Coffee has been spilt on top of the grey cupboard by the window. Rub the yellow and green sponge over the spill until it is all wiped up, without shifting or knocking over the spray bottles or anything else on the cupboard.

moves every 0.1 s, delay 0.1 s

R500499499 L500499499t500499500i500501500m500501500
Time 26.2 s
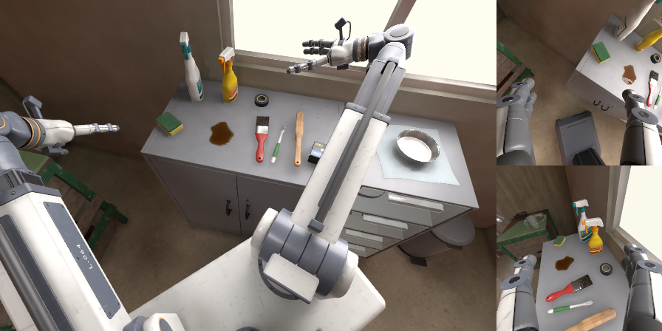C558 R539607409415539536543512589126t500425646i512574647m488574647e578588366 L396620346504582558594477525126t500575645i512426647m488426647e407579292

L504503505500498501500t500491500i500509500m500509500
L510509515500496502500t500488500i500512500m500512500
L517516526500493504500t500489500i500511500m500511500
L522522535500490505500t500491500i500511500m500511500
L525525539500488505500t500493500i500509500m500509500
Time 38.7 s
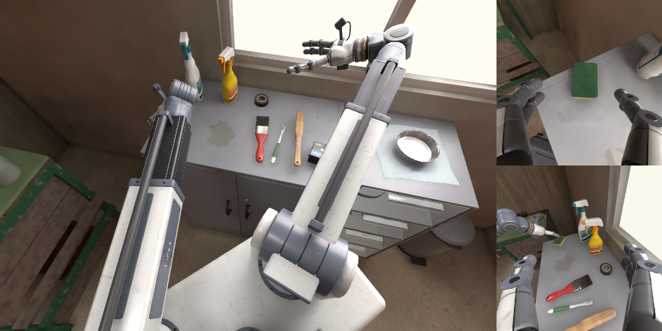C558 R539607409415539535543513589126t500425646i512574647m488574647e578588366 L428653396453577543568500573108t500563646i512438647m488439647e457607345

L509481478
L506487486
hold
hold
hold
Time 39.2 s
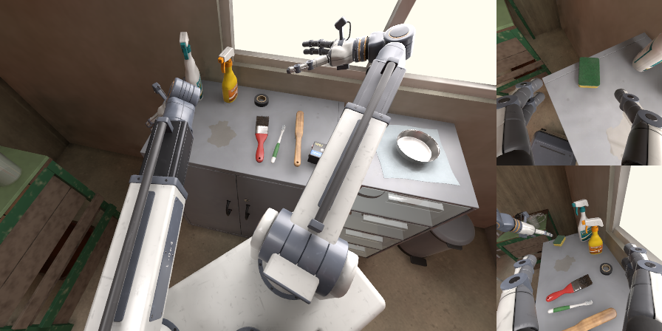C558 R539607409415539535543513589126t500425646i512574647m488574647e578588366 L431648390453577543568500573108t500563646i512438647m488439647e459602339

hold
hold
hold
hold
hold
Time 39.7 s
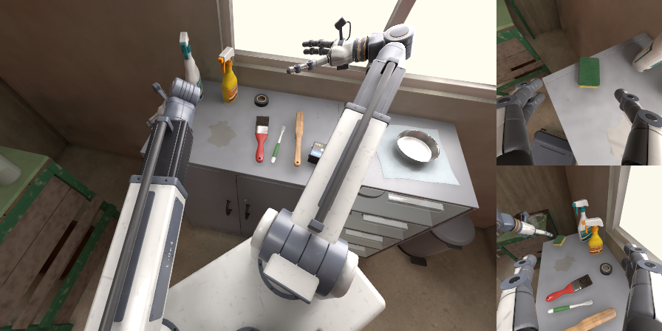C558 R539607409415539535543513589126t500425646i512574647m488574647e578588366 L431648390453577543568500573108t500563646i512438647m488439647e459602339

hold
hold
hold
hold
hold
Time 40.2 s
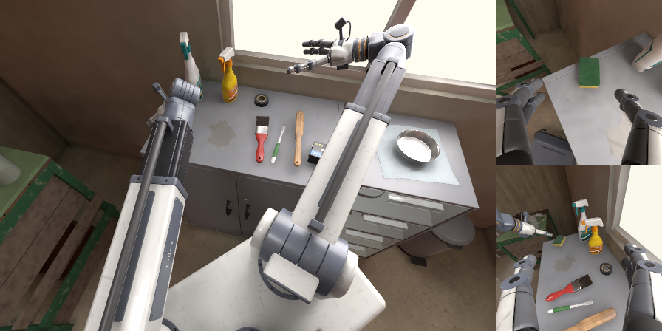C558 R539607409415539535543513589126t500425646i512574647m488574647e578588366 L431648390453577543568500573108t500563646i512438647m488439647e459602339

hold
hold
hold
hold
hold
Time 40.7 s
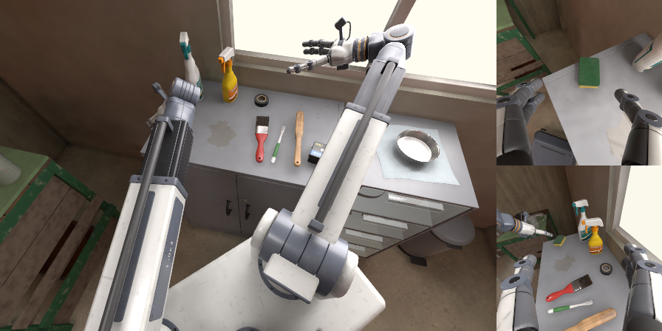C558 R539607409415539535543513589126t500425646i512574647m488574647e578588366 L431648390453577543568500573108t500563646i512438647m488439647e459602339

done
